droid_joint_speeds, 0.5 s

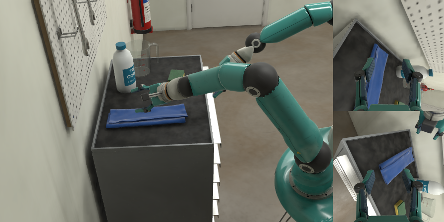R joints -38 31 100 9 18 81, 500 166 1134, 39 63 -67, 67 30 68, 60. L joints 10 17 104 -122 19 -8, 643 393 1136, 83 28 -48, 55 -30 78, 60. Torso joints 574. Camera -274 1101 1945, 59 -54 -60, -71 -70 -6

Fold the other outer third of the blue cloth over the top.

done
